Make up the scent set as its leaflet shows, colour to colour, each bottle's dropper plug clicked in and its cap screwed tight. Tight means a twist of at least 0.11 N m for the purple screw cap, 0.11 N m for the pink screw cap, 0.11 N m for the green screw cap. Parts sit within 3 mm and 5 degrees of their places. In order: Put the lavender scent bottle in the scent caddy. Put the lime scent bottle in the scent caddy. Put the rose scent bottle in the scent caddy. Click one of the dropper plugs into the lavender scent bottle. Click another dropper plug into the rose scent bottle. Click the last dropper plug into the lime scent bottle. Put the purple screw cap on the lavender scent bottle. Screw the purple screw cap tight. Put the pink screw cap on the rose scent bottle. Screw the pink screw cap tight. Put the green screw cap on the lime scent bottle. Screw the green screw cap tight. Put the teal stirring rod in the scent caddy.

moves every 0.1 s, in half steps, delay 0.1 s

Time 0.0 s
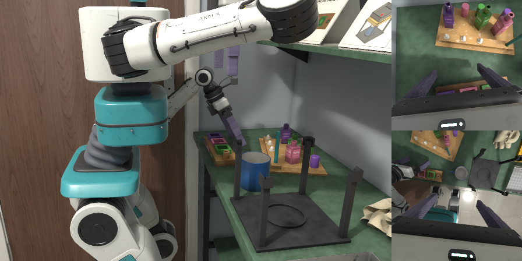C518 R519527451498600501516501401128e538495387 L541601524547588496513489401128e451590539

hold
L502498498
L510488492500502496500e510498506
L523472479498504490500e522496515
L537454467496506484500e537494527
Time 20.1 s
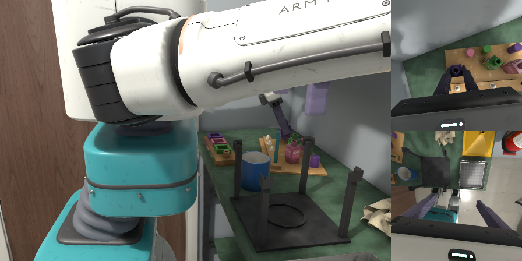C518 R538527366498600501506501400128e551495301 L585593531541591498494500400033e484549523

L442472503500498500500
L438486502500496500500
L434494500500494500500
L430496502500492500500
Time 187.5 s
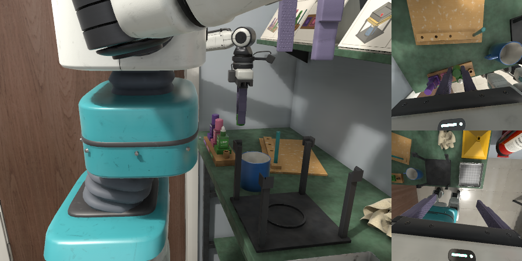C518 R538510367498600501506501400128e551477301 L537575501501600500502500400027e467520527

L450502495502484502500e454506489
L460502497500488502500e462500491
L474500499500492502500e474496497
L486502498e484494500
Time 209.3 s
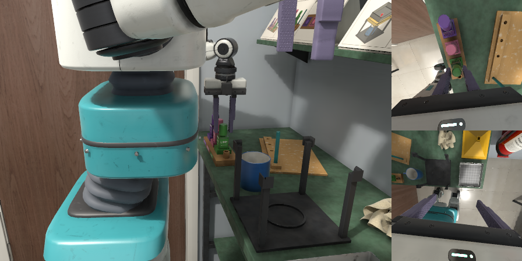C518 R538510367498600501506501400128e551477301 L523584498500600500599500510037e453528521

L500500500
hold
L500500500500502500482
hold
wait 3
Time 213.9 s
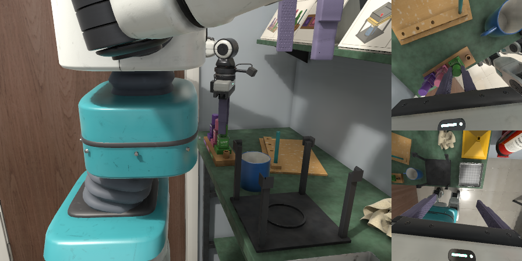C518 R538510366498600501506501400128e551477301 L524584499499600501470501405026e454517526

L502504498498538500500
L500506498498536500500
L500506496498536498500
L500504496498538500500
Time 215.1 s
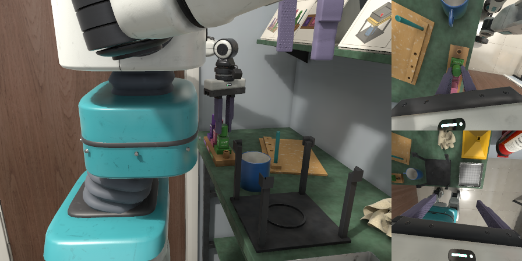C518 R538510366498600501506501400128e551477301 L524584499500600501409501457026e455514527

L500506498498538500500
L500504498498538500500
L500504496498536500500
L500506496498536500500
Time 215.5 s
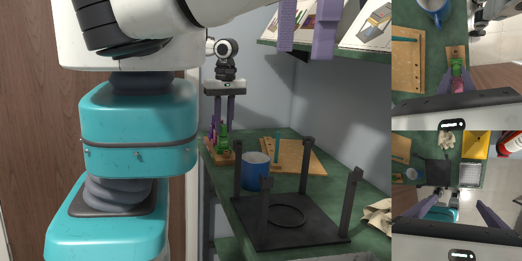C518 R538510366498600501506501400128e551477301 L524584498500600501402500480026e455513527

L500506496498538500500
L500506496498538500500
L500504496498536498500
L498504496498536498500
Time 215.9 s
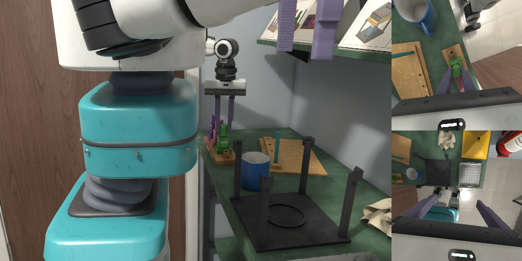C518 R538510366498600501506501400128e551477301 L524584498500600501401500511026e455512527

L498506496498532500500
L500506496498524500500
L500500500500496500500
hold
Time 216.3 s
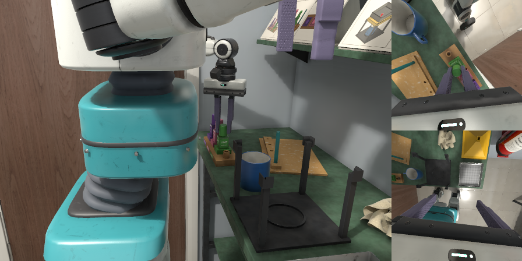C518 R538510366498600501506501400128e551477301 L524584498500600501405500532026e455512527

hold
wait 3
L500502500500500500500
L500504500500502500500
L500506500500504500500
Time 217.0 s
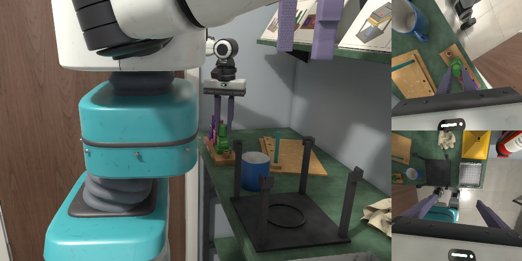C518 R538510367498600501506501400128e551477301 L524584498500600502404500527026e455512527

L500508500500506500500
L500506500
L498506500500504500500
hold
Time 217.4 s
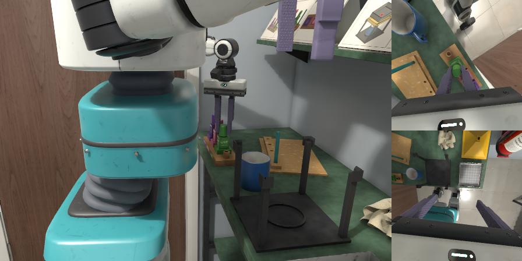C518 R538510366498600501506501400128e551477301 L524584498500600501405500530026e455512528

hold
L498504500500498500500
L498504500500496500500e494512496
hold
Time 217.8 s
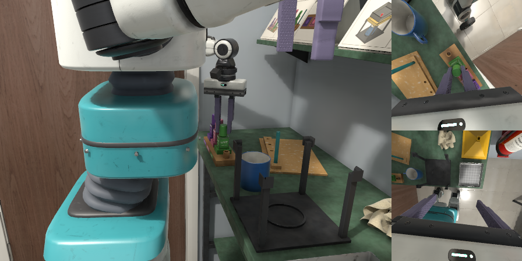C518 R538510366498600501506501400128e551477301 L524584498500600501405500530026e455512527

L498504498500498500519
hold
hold
hold
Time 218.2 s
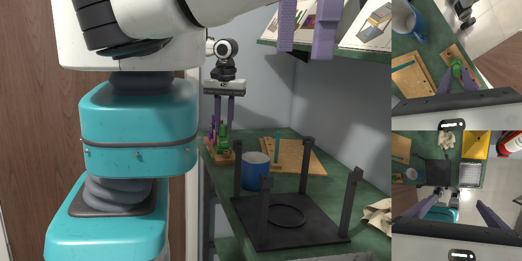C518 R538510366498600501506501400128e551477301 L524584498501600502404500529026e455514527

hold
hold
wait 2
L502494500
L502486500e498514496
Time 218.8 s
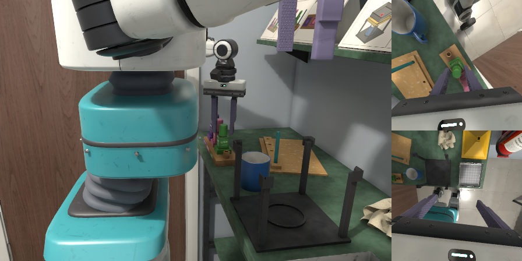C518 R538510367498600501506501400128e551477301 L524585498500600501404500529045e454514527

L500474500e494526492
L500466500
L504462500498496500500
L512464500494488498500
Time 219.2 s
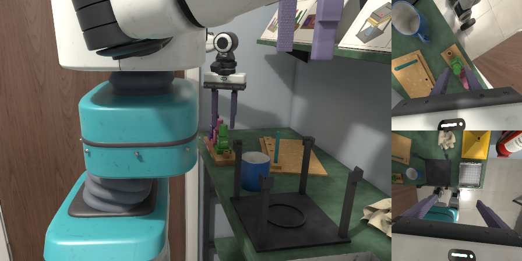C518 R538510367498600501506501400128e551477301 L524580498501600501404500529045e454517526

L522476497492482498500
L528488497490476498497
L532494497488472498500
L532498495486470498500
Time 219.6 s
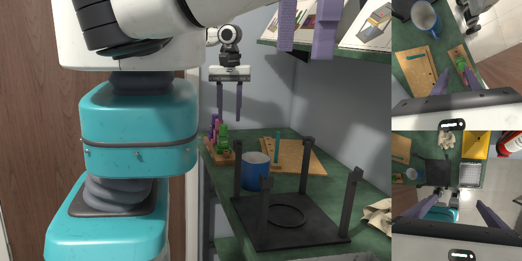C518 R538510367498600501506501400128e551477301 L529574498502600495401503513045e457517527

L534502493486470496500
L534504491486470496500
L536506491486470496500
L538508489486470496496
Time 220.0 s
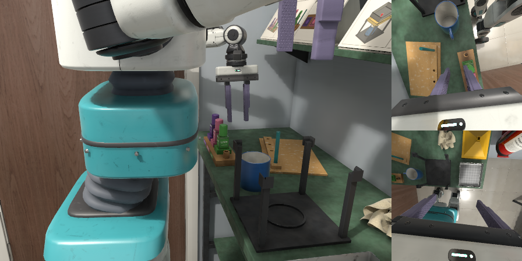C518 R538510367498600501506501400128e551477301 L537574497507599485401505490042e460516528

L538510487486470494500
L538514483486470494500e508496502
L537518479486468496500e512486506
L539522477486470496500e514488506
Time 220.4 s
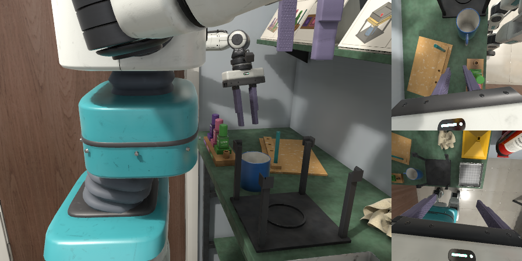C518 R538510367498600501506501400128e551477301 L544576494513597478405506469038e462515528

L539522477486470496500
L539518475486470496497
L539518473486472496500
L539520471488474496500
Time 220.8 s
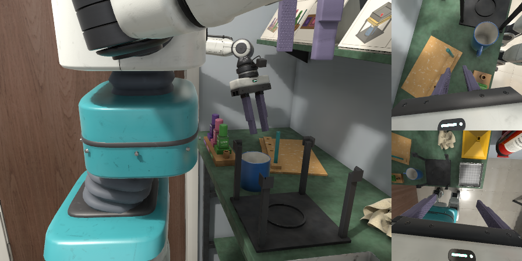C518 R538510367498600501506501400128e551477301 L554582488522593471416503445038e466512530

L535518471492480496500e530490503
L531516473494488496500e520528495
L529516471496494498500
L525516471
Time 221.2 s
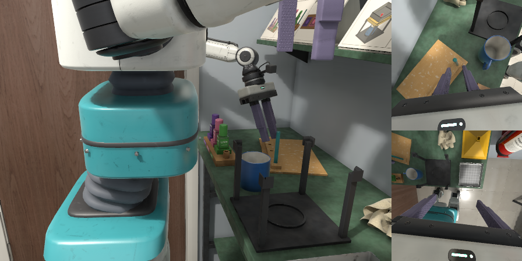C518 R538510366498600501506501400128e551477301 L561586483528591469424501435035e472511531

L523512471
L515508480
L510504488
hold
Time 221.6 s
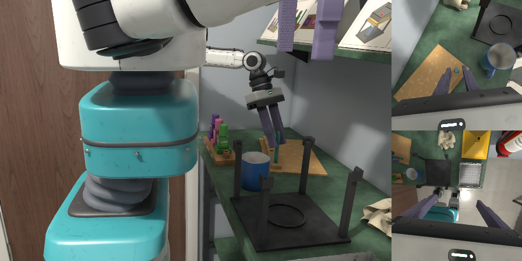C518 R538510366498600501506501400128e551477301 L565588477528591469424501435035e477523527

hold
hold
L500500500500500498487
hold
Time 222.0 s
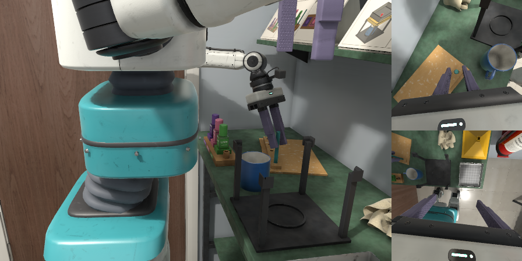C518 R538510367498600501506501400128e551477301 L566588477528591469424501435035e477524527

L498500500
hold
hold
hold
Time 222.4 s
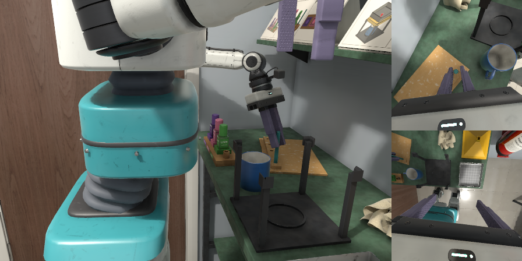C518 R538510367498600501506501400128e551477301 L565588477528591469424501435022e477523527

L500500500500500500477
hold
hold
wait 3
L500496500
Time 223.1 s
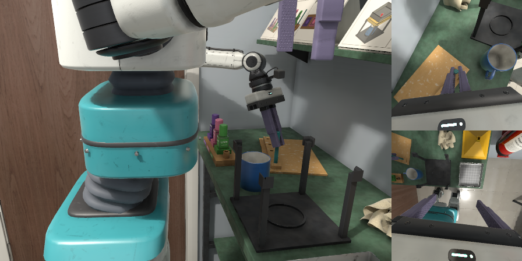C518 R538510366498600501506501400128e551477301 L565588477528591469424501435011e477523527

L500494500
L500490500
L500486500
L500486500
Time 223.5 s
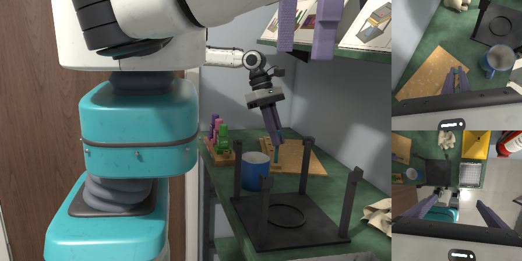C518 R538510367498600501506501400128e551477301 L565586477528591469424501435011e477522527

L500488500
L498480500
L494472502
L482474506
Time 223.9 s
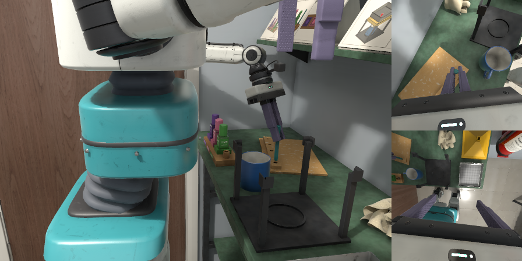C518 R538510367498600501506501400128e551477301 L565582477529591469424501435011e477520528

L470478509498500502500
L466486507e474444513
L470494503e474472505
L472498503e466512497
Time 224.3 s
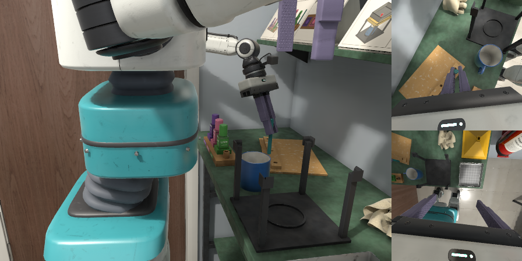C518 R538510366498600501506501400128e551477301 L559578479528591468424500435011e473509531

L466496507e452548487
L454494511e437568476
L448494513
L446496511
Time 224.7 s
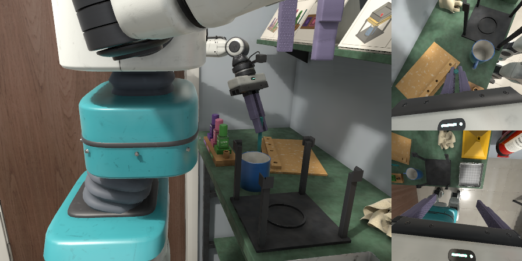C518 R538510367498600501506501400128e551478301 L551577480528590468424500434011e462518528

L448498511
L448498511
L446498511
L446500509
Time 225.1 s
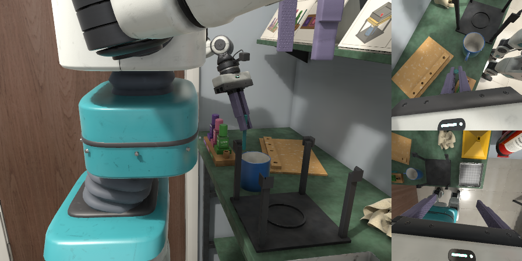C518 R538510367498600501506501400128e551478301 L539576483528591468425501434011e449526520

L450504509
L458506509
L470506507e469518471
L480504505e483524472
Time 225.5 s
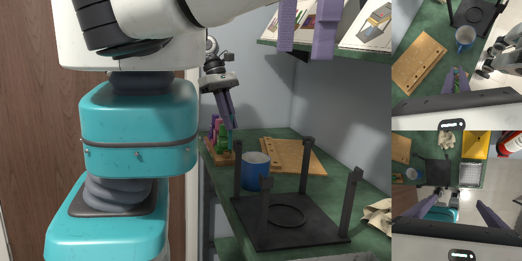C518 R538510366498600501506501400128e551478301 L529577485528591468424500435011e437530512

L490502502e492518482
L496502500e498508494
hold
hold
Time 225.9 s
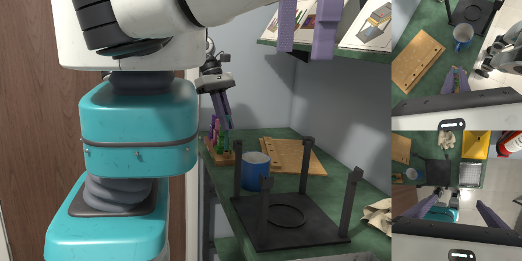C518 R538510366498600501506501400128e551477301 L527578485528591468424500435011e435534508

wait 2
L502502498
L504504498
L504508500
L502510500
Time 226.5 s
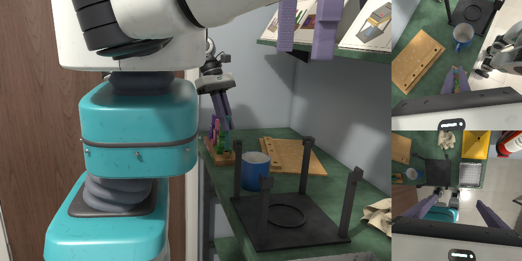C518 R538510366498600501506501400128e551477301 L527578485528591468424500435011e435534508

L500510498
L500510498
L500500500
hold
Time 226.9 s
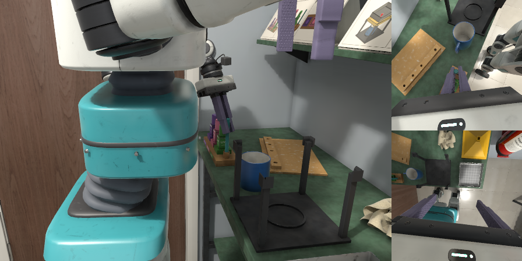C518 R538510366498600501506501400128e551477301 L527580485527591469424500435011e435534508

hold
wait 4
L500498498
hold
L500500500
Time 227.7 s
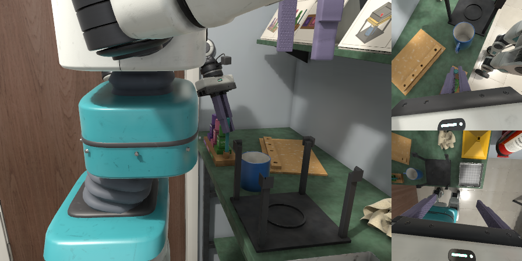C518 R538510367498600501506501400128e551477301 L527579485528591468424500435011e435534508

L500502502
L500506500
L500508500
L500508500
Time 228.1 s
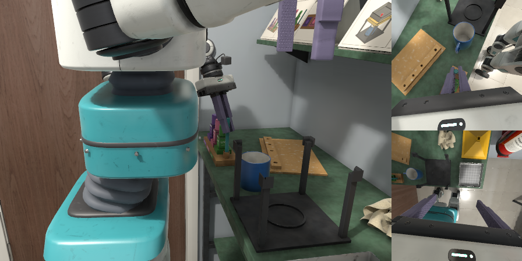C518 R538510366498600501506501400128e551477301 L527579485528591468424500435011e435534508

L500508500
L500510500
L500510500
L500510500
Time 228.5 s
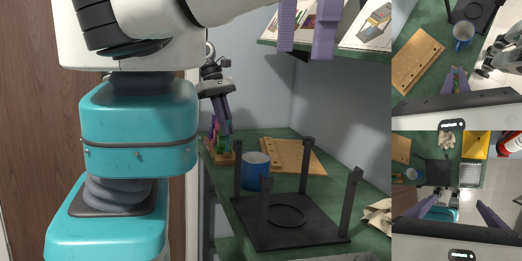C518 R538510367498600501506501400128e551477301 L527582485528591468424500435011e434534507

L500510500
L500510500
L500508500
L500508500
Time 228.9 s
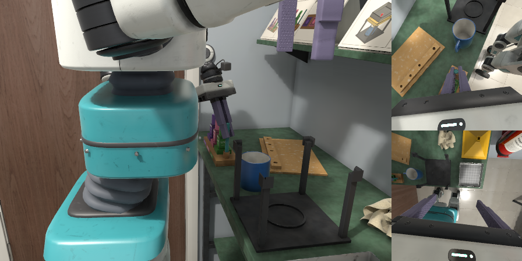C518 R538510367498600501506501400128e551477301 L527584485528591468424500435011e434535507

L500508498
L500500500
hold
hold
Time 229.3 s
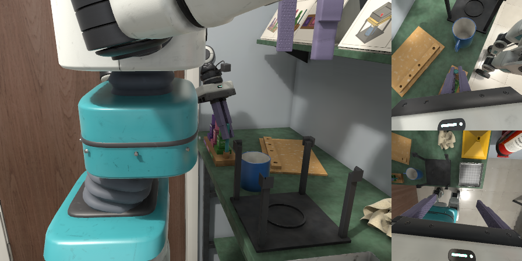C518 R538510366498600501506501400128e551477301 L527584485528591469424500435011e434535507

hold
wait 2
L500500498500500500521
hold
hold
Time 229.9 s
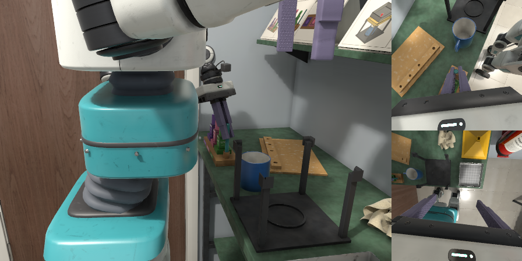C518 R538510367498600501506501400128e551477301 L527584485528591469424500435011e434535507

hold
hold
hold
hold
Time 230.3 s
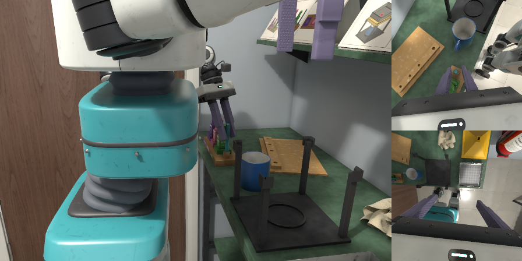C518 R538510366498600501506501400128e551477301 L527584484528591469424500435032e434535507

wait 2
L500496502
L498490502
L496480502
L496472504500500500503
